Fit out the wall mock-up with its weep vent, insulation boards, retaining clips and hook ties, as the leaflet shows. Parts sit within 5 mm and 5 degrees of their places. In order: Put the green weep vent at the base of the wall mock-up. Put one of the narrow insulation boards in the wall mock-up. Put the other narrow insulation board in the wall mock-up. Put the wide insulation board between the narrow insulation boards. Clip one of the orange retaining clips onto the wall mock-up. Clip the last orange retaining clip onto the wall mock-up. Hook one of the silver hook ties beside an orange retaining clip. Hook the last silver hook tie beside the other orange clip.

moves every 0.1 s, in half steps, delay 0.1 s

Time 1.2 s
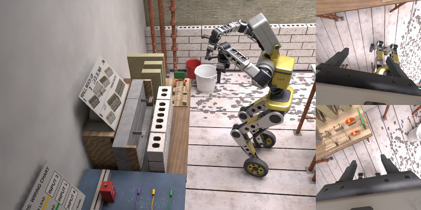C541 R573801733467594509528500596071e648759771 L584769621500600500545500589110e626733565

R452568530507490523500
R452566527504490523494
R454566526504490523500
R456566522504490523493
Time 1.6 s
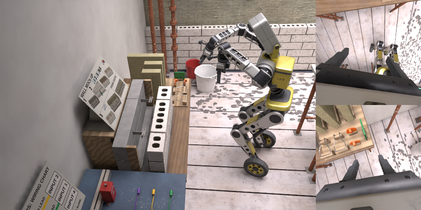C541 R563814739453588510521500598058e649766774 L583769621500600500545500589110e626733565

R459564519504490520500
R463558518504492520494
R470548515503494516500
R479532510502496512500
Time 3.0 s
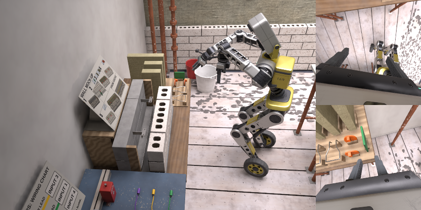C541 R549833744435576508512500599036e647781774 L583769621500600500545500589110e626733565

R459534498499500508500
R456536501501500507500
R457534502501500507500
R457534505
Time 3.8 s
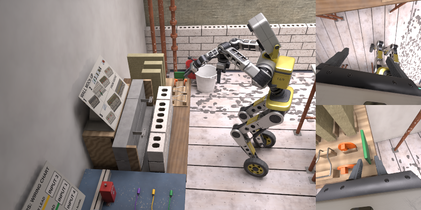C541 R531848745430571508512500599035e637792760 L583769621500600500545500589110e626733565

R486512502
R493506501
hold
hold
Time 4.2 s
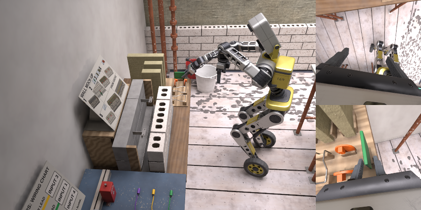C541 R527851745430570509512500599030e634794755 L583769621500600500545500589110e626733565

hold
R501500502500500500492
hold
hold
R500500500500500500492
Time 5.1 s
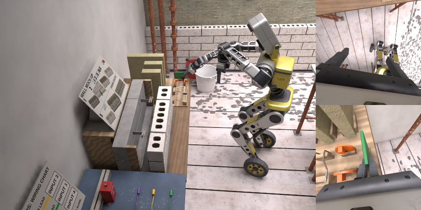C541 R527851745430570509512500599008e634794755 L583769621500600500545500589110e626733565

hold
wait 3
R500496500 L500498500
R500488500e499484498 L500488500e500488500
R500478500e499472498 L500476500e500476500
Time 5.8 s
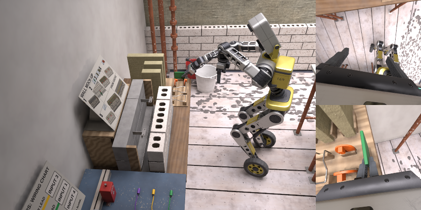C541 R527851745430570509512500599007e634794755 L583769621500600500545500589110e626733566

R500466500e499466498 L500466500e500466500
R500456500e501460502 L500458500e501460502
R500450500e500454503 L500452500e501456502
R500452500e501456502 L500452500e501456502
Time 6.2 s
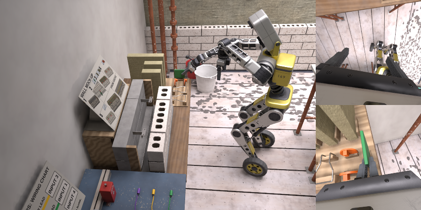C541 R527842745430570509512500599007e634784756 L583760621500600500545500589110e626724566

R500458500e500458500 L500458500e500458500
R500460500e500460500 L500460500e500460500
R500458500e500460500 L500460500e500460500
R500458500e500458500 L500458500e500460500
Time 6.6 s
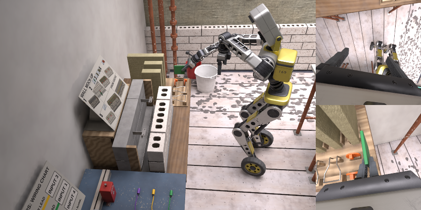C541 R527834745430570509512500599007e634777756 L583751621500600500545500589110e626717566

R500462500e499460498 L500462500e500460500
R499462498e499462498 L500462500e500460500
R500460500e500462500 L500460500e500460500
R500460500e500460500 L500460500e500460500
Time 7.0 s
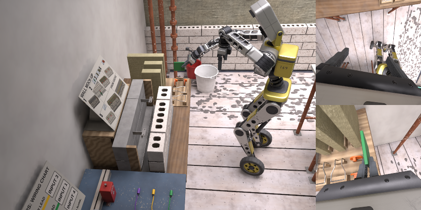C541 R527824745430570509512500599007e634766756 L583741621500600500545500589110e626705566

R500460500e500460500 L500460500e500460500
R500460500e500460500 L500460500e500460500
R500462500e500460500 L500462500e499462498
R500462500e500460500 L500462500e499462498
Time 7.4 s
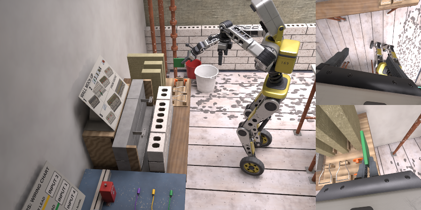C541 R527816745430570509512500599007e634759756 L583733621500600500545500589110e626699566

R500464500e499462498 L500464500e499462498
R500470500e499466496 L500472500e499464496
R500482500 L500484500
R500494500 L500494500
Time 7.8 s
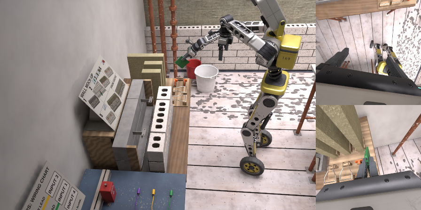C541 R527808745430570509512500599007e634751755 L583726621500600500545500589110e626690566

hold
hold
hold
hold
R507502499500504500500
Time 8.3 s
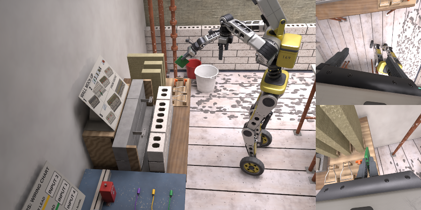C541 R527807745430570509512500599007e634750755 L583725621500600500545500589110e626690566

R519506497501510502500
R531508497504516505500
R541510496505520506500
R549512495505522506500
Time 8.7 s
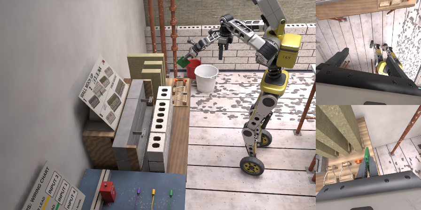C541 R531809744429569515519499598007e636750758 L583725621500600500545500589110e626690566

R550514494505526506500
R552514493506528508500
R553516491506526508500
R553514491506526508500e503510497
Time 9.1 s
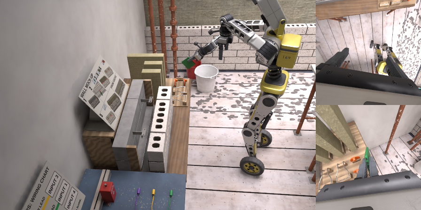C541 R542811743430564531537496593007e639752762 L583725621500600500545500589110e626690566

R553514491506528508500e494496490
R553512491506528508500e484486485
R556512492505526506500e482482482
R556514495507526505500e482490479
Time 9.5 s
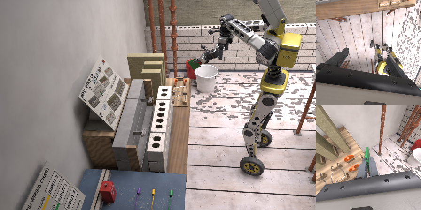C541 R556815741435557550558495582007e637751760 L583725621500600500545500589110e626689565

R554514493508528506500e482496473
R554516493505528506500e484504472
R553514491505528506500
R558516490507528505500e485510470
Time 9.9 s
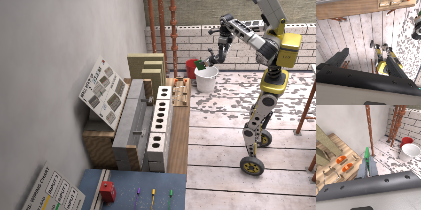C541 R568818740444552565573495568007e634752754 L583725621500600500545500589110e626689565

R559514489508526506500e483506467
R558512490506526508500e484504466
R558514490505528506500e483502462
R558512490508528506500e486508462
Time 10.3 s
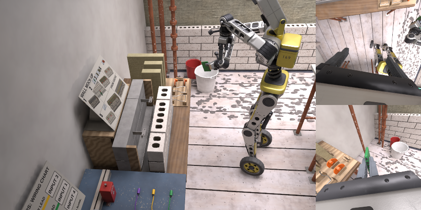C541 R579820738454546576584496554007e632753749 L583725621500600500545500589110e626689566

R558512490508526506500
R553512494505524506500e498520476
R546512495504522505500e495510475
R533508496504516505500
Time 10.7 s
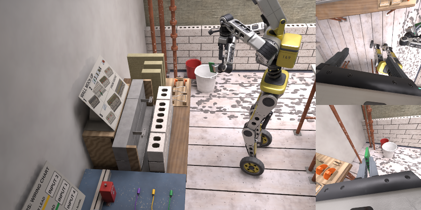C541 R593823737469540586594499534007e630756741 L584725621500600500545500589110e626689565

R522506495503510503500
R512504498
R503502500500502500500
hold
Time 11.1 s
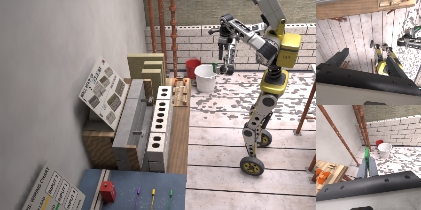C541 R597825736474538589596500528007e630758740 L583725621500600500545500589110e626689565

hold
hold
B500500504
B500500512
B501500521
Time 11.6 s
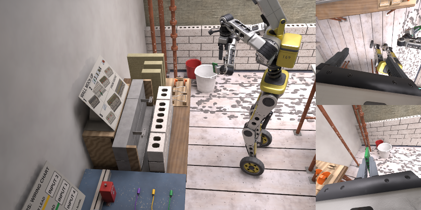C541 R596825735474538589596500528007e629758739 L584725620500600500544500590110e628689565

L500500497 B501500529
B501500537
B501500544
R500498497 L502500499 B502500551
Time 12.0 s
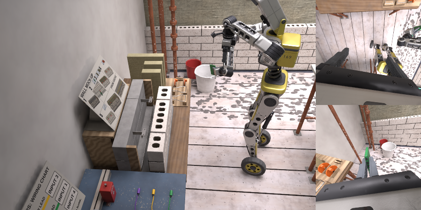C541 R589825726465538586593500538007e620758732 L588725610500600500535500594110e638690559

B502500557
R499500498 B502500563
B502500568
B502500573
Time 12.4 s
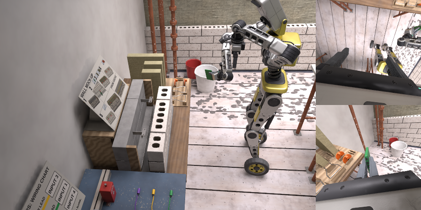C541 R580825711452538579586500552007e611758723 L597725596500600500520500598110e653690554

B502500576
L502500499 B502500579
B502501580
B503501581
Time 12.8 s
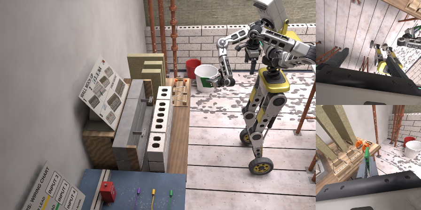C541 R571825683433538564569500572007e596758700 L617725576500600500494500600110e685690550

B503500581
B502500580
B502500578
B502500575
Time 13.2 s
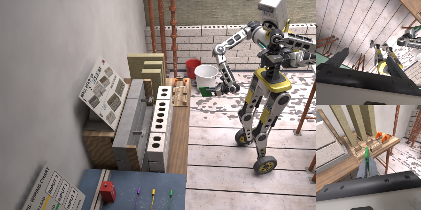C541 R568825654420538546549500587007e589758677 L640725563500600500470500595110e712690554

B502500572
B502500567
B502500562
B502500556
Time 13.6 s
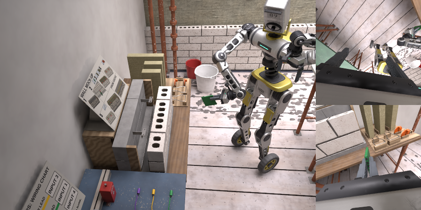C541 R572825633412538530532500595007e587758662 L659725557500600500452500588110e729690560

B502500549
L498500501 B501500542
R498500501 B501500535
B501500527
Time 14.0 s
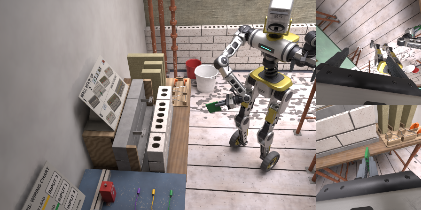C541 R577825616409538516517500599007e588758647 L675725554500600500439500579110e743690569

L497500500 B501500519
B500500510
R498500501 B502500503
B511500499
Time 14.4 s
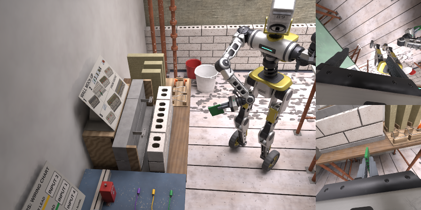C541 R580825610408538510510500599007e589758642 L682725554500600500434500575110e749690573

B524500499
B537500499
B547500498
B555500497
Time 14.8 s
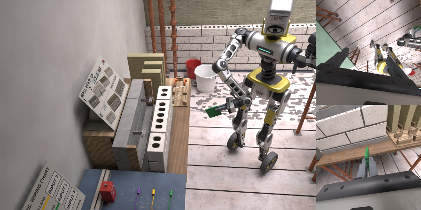C541 R571825602408538510511500599007e577758632 L672725546500600500434500576110e737690563

B560500497
B562500497
L499500498 B560500498
R501500502 B555500498
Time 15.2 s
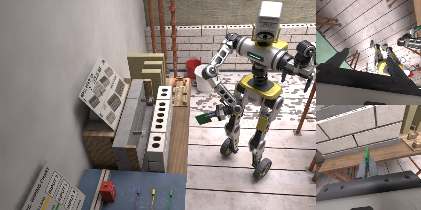C541 R550825586408538511512500599007e557758616 L651725529500600500435500576110e716689545

B548500498
B539500498
B528500499
B514500499
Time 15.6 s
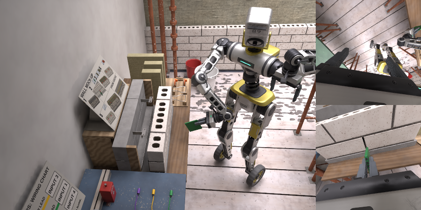C541 R534825574408538512512500599007e543758605 L635725516500600500436500576110e701689533

hold
hold
hold
hold
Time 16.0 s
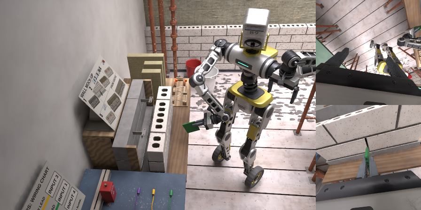C541 R533825573408538512512500599007e542758604 L634725515500600500436500577110e701689532

hold
hold
hold
R494502500500500503500
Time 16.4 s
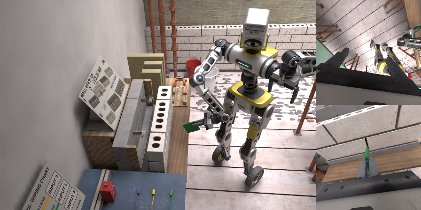C541 R533825573408538512512500599007e542758604 L634725515500600500436500577110e701689532

R487506500501500507500
R479510503502500512500
R470514502503500516500
R466516500503500519500
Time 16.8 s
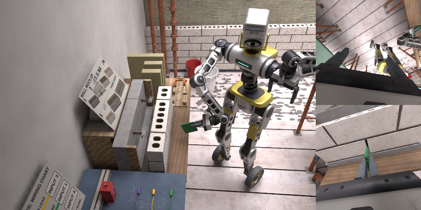C541 R528827573405530512513500599007e544761604 L633725515500600500436500577110e701689532

R464518501501500520500
R464518504503498521500
R464518504504498520500
R463518503504500520500
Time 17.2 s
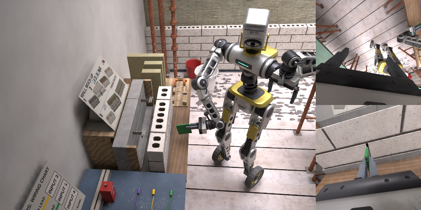C541 R520831573402514512512500599007e548767604 L633725515500600500436500577110e701689532

R463518503501500520500
R470516502501500517500
R473512502503500516500
R480510501502498512500
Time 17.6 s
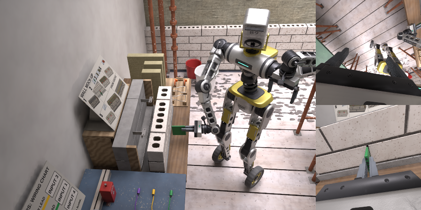C541 R514834574401501513513500599007e552773605 L633725515500600500436500577110e701689532

R488508502501498507500
R494504502501500504500
hold
hold
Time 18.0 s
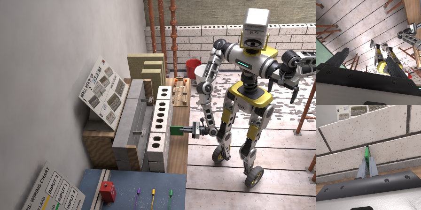C541 R511835574401496512512500599007e555778607 L633725515500600500436500577110e701689532

hold
R497500500
R496500501
R491500502
R488500502
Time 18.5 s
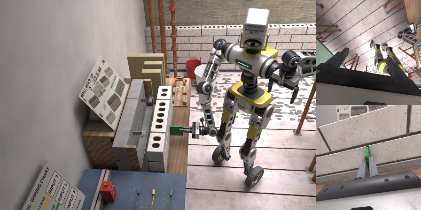C541 R511835574401496512512500599007e555778607 L633725515500600500436500577110e701689532

R488500502
R488500502
R487500503
R487502503
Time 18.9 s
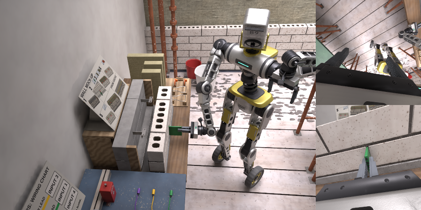C541 R508835575401496512512500599007e554778608 L633725515500600500436500577110e701689532

R488502502
R490500501
R493500501
R496500501
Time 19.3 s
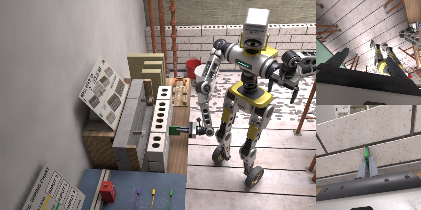C541 R505835575401496512512500599007e553778608 L633725515500600500436500577110e701689532

hold
hold
R496500501
R490500501
R486500502
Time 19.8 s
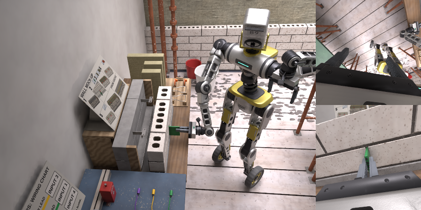C541 R504835575401496512512500599007e553778608 L633725515500600500436500577110e701689532

R484500503
R480500504
R477500504
R477500504
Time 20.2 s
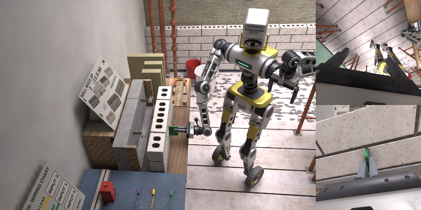C541 R501835576401496512512500599007e552778609 L633725515500600500436500577110e701689532

R477500504
R480500504
R481500503
R486500502
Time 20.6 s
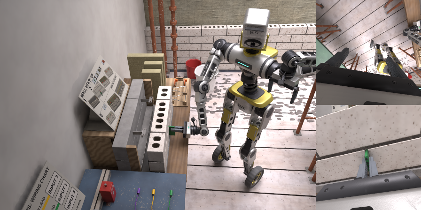C541 R496835576401496512512500599007e550778610 L633725515500600500436500577110e701689532

R491500502
hold
hold
hold
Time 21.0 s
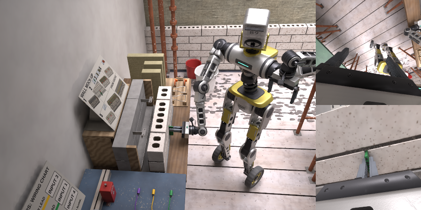C541 R494835577401496512512500599007e550778611 L633725515500600500436500577110e701689532

hold
R500500500500500500515
hold
hold
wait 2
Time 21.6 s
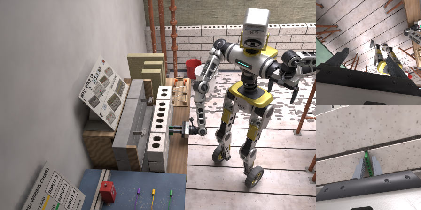C541 R494835577401496512512500599022e550778611 L633725515500600500436500577110e701689532

hold
R506500500
R512500498
R519500497
R527500498
R530500498
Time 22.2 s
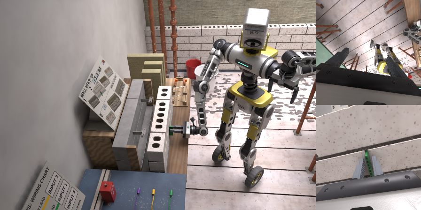C541 R497835576401496512512500599022e551778610 L633725515500600500436500577110e701689532

R526500496
R520500496
R513500497
R506500498
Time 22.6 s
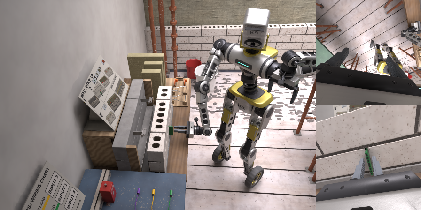C541 R502835576401496512512500599022e552778609 L633725515500600500436500577110e701689532

hold
hold
R500500500500500500478
hold
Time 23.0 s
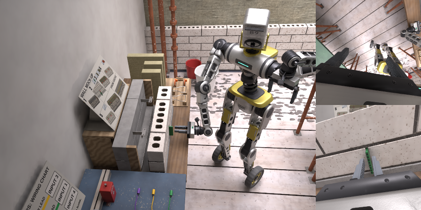C541 R503835575401496512512500599014e552778609 L633725515500600500436500577110e701689532

hold
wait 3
R497500500
R493500501
R488500502
